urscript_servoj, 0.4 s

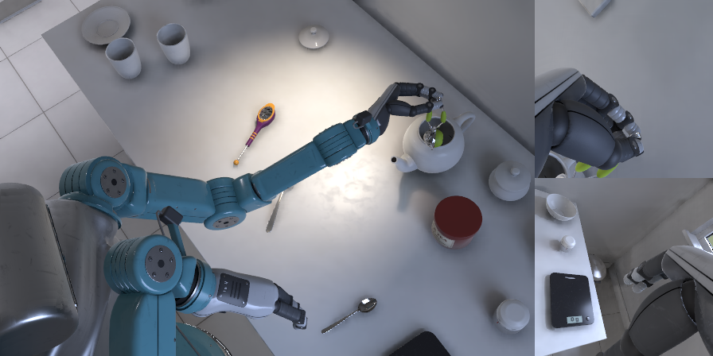R joints 133 5 -72 93 -92 108 -92, 407 40 1241, 0 0 -100, 100 0 0, 96, tips 15 -12 123, 21 106 124, 4 106 125. L joints 39 17 18 89 -25 -42 120, 662 546 1058, 100 7 -2, 7 -99 12, 0, tips 16 -39 124, 22 -55 125, 4 -53 124. Torso joints 269. Camera 543 -168 2059, -16 45 -88, 98 15 -11
servoj([2.3217, 0.0843, -1.2523, 1.6281, -1.6081, 1.8862, -1.6137]) # right
rq_move(0) # right
set_thumb([0.015, -0.012, 0.123]) # right
set_index([0.021, 0.106, 0.124]) # right
set_middle([0.004, 0.106, 0.125]) # right
servoj([0.6809, 0.2916, 0.3141, 1.5557, -0.4351, -0.7343, 2.0998]) # left
rq_move(255) # left
set_thumb([0.016, -0.039, 0.124]) # left
set_index([0.022, -0.055, 0.125]) # left
set_middle([0.004, -0.053, 0.124]) # left
set_torso([0.269])

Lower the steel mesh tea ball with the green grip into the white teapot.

servoj([2.3203, 0.0853, -1.2528, 1.6300, -1.6085, 1.8856, -1.6129]) # right
servoj([0.6929, 0.3482, 0.3695, 1.3943, -0.4078, -0.5720, 2.1388]) # left
set_thumb([0.018, -0.053, 0.119]) # left
set_index([0.021, -0.045, 0.121]) # left
set_middle([0.004, -0.048, 0.122]) # left
